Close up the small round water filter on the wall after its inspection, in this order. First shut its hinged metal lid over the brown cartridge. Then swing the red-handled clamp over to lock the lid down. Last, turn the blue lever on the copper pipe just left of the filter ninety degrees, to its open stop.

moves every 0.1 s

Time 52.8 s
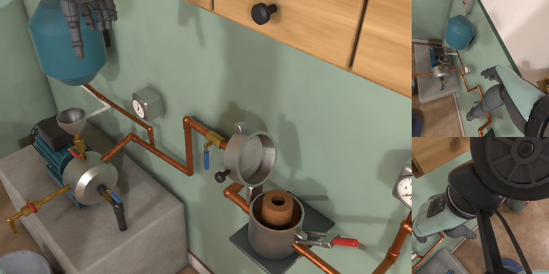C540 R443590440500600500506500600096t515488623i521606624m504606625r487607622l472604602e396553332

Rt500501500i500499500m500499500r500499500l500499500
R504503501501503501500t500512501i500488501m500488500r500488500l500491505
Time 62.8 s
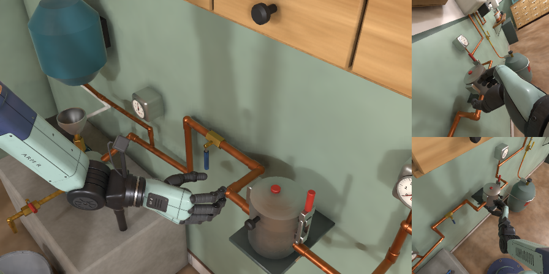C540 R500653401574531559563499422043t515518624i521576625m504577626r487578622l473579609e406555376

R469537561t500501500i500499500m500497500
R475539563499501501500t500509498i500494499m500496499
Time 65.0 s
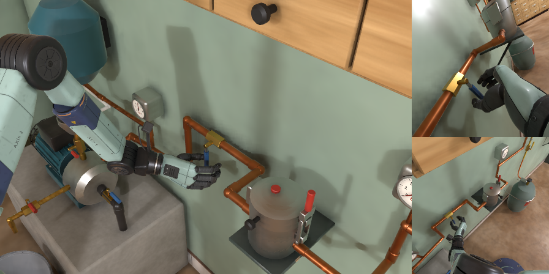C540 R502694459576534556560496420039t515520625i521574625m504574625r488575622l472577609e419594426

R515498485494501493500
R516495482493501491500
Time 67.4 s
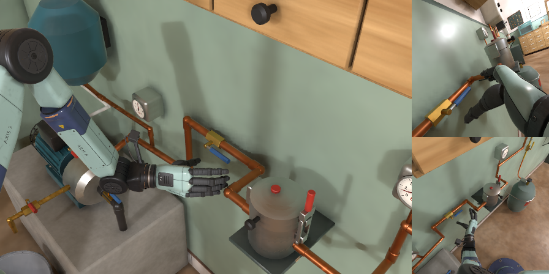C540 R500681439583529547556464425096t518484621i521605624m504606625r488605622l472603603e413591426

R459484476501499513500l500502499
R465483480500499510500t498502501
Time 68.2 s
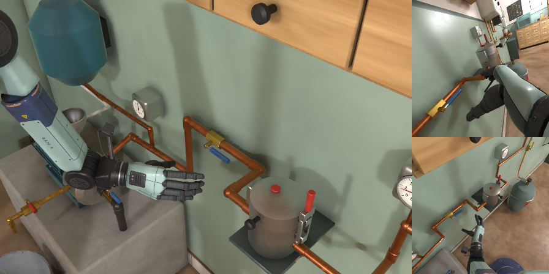C540 R487675432578539549560472425096t515487623i521605624m504606625r488607622l472605602e406575412

hold
hold
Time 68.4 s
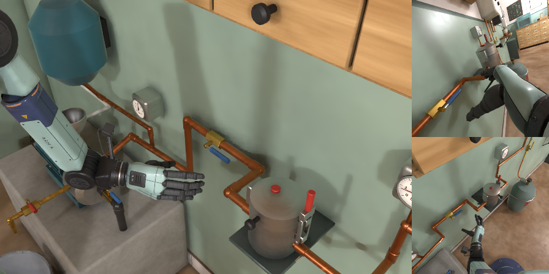C540 R487675432578539549560472425096t515487623i521605624m504606625r488607622l472605602e406575412

hold
hold
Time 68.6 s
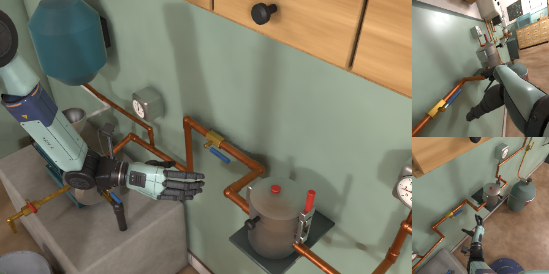C540 R487675432578539549560472425096t515487623i521605624m504606625r488607622l472605602e406575412

hold
hold
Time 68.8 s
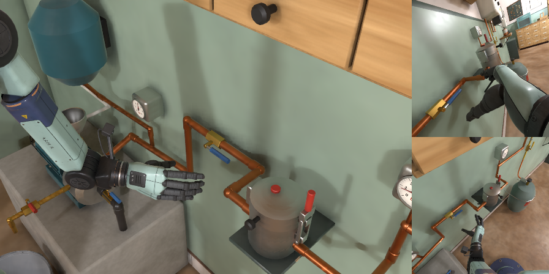C540 R487675432578539549560472425096t515487623i521605624m504606625r488607622l472605602e406575412

hold
hold
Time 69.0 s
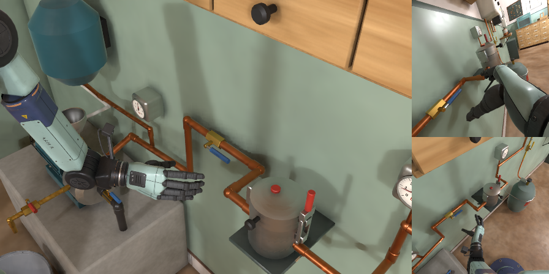C540 R487675432578539549560472425096t515487623i521605624m504606625r488607622l472605602e406575412

hold
hold
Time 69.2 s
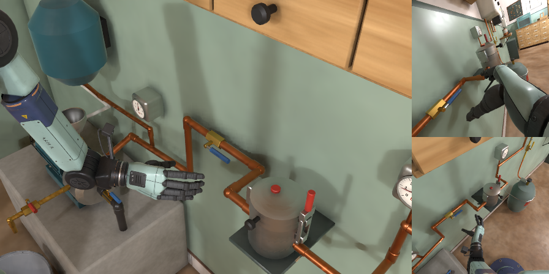C540 R487675432578539549560472425096t515487623i521605624m504606625r488607622l472605602e406575412

hold
hold
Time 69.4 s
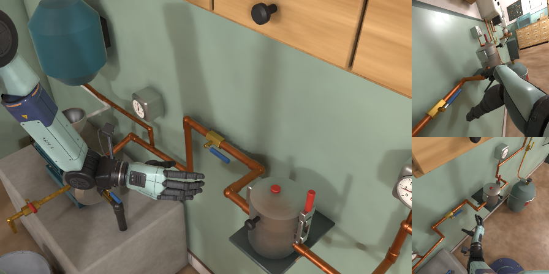C540 R487675432578539549560472425096t515487623i521605624m504606625r488607622l472605602e406575412

done
